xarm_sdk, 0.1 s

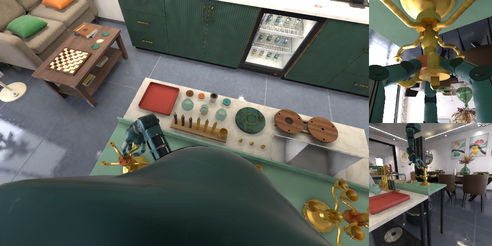R 235 326 986, -56 27 -79, -75 -58 33, 28, tips 0 -23 153, 19 11 152, -18 11 153. Base. Camera 91 18 1719, 44 13 -89, 28 -96 0
arm.set_servo_cartesian([235.1, 326.1, 986.0, 157.1, 31.3, -64.8])
arm.set_gripper_position(159)
arm.move_thumb(0.0, -23.3, 152.7)
arm.move_index(19.0, 11.0, 152.3)
arm.move_middle(-18.5, 10.7, 152.9)
base.move(0.0, 0.0, 0.0)

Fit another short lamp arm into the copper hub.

arm.set_servo_cartesian([235.1, 326.1, 986.9, 157.1, 31.2, -64.7])
arm.set_gripper_position(161)
arm.move_thumb(0.0, -23.4, 152.9)
arm.move_index(20.4, 12.1, 152.8)
arm.move_middle(-17.5, 9.7, 152.6)
